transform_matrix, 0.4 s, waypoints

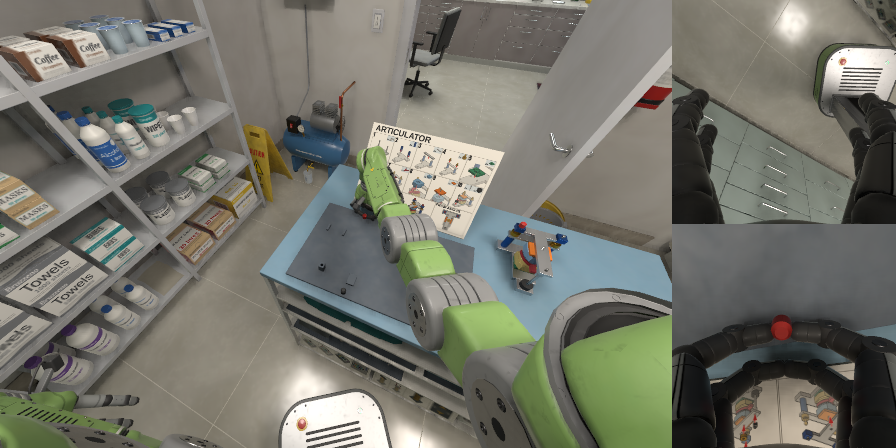R 700 -237 9, 7 -6 -100, 70 72 0, 10, tips 18 -14 130, 18 12 131, -18 6 129, -18 -6 130. L 202 462 86, 0 0 -100, 0 -100 0, 126, tips 18 74 147, 18 -74 147, -18 -74 147, -18 74 147. Base. Head -10 50. Camera 109 -13 699, 63 -11 -77, -17 -98 0
right matrix: -0.714 0.697 0.066 0.700 0.695 0.717 -0.061 -0.237 -0.090 0.002 -0.996 0.009; gripper: 0.010; thumb: 0.018 -0.014 0.130; index: 0.018 0.012 0.131; middle: -0.018 0.006 0.129; ring: -0.018 -0.006 0.130
left matrix: 1.000 0.000 -0.002 0.202 0.000 -1.000 -0.001 0.462 -0.002 0.001 -1.000 0.086; gripper: 0.126; thumb: 0.018 0.074 0.147; index: 0.018 -0.074 0.147; middle: -0.018 -0.074 0.147; ring: -0.018 0.074 0.147
base: 0.000 0.000 0.000
head: -0.174 0.877

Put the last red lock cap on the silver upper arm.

right matrix: -0.720 0.691 0.065 0.699 0.688 0.723 -0.062 -0.240 -0.090 0.001 -0.996 0.064; gripper: 0.000; thumb: 0.018 -0.008 0.127; index: 0.018 0.001 0.125; middle: -0.018 -0.001 0.125; ring: -0.018 0.001 0.125
left matrix: 1.000 0.000 -0.003 0.202 0.000 -1.000 -0.001 0.462 -0.003 0.001 -1.000 0.086
